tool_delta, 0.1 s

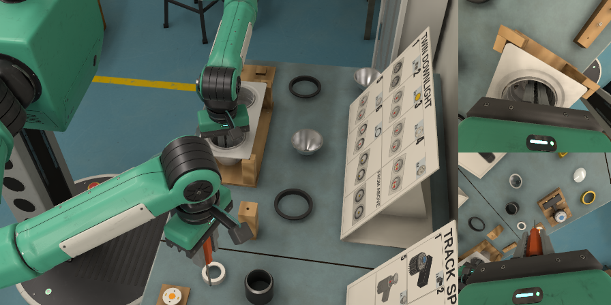R -90 805 513, 0 100 0, -56 0 -83, 25. L -71 1022 933, 0 100 0, -99 0 -15, 5. Base. Camera 1868, -5 74 67, 100 6 0

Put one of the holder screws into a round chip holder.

R500500500500500500475 L502500500500500500501 B500500500
